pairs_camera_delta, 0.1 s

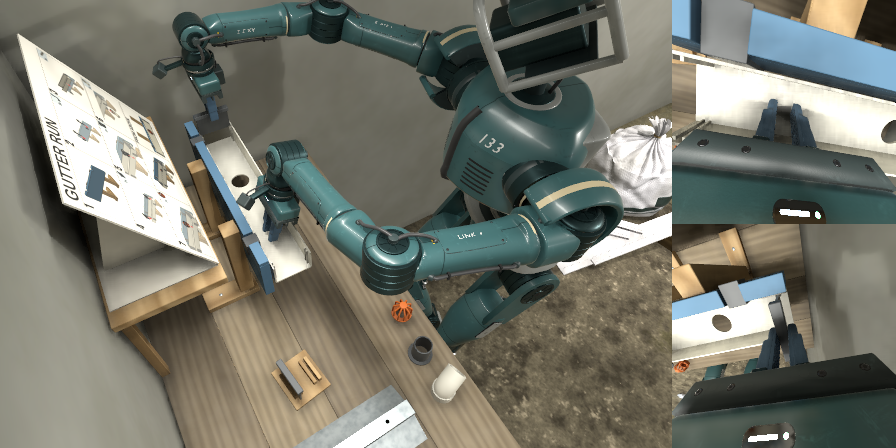R -296 -265 1133, 0 60 80, -48 -70 53, 13. L -143 16 1036, -24 67 70, -48 -71 51, 20. Base. Camera 1043, 0 -59 -80

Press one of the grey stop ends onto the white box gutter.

R: position x=+1 y=+5 z=+2 rotation rx=+0.4 ry=+0.3 rz=-0.2 grip=-13 | L: position x=+0 y=+4 z=+7 rotation rx=+0.2 ry=+0.6 rz=-0.2
